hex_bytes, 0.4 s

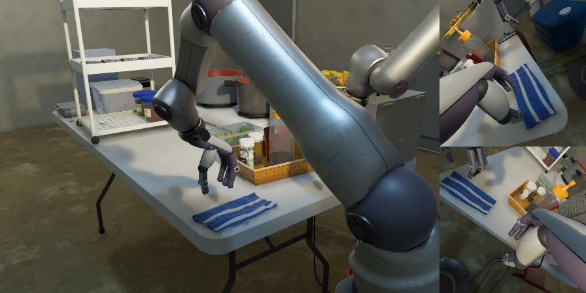R 278 346 898, 12 98 -18, -57 21 79, 44, tips 16 21 137, 25 81 138, 6 81 137, -15 82 134. L -18 393 864, -5 100 -4, -76 -6 -65, 56, tips 16 -15 137, 26 -87 138, 5 -88 138, -15 -88 134. Camera 481, -1 32 95, 100 3 0

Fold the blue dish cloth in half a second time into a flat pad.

80080080080080080095F80080080080080080080080080080080080082771B9DE8C57F885676F800800800800800800800800800800800800
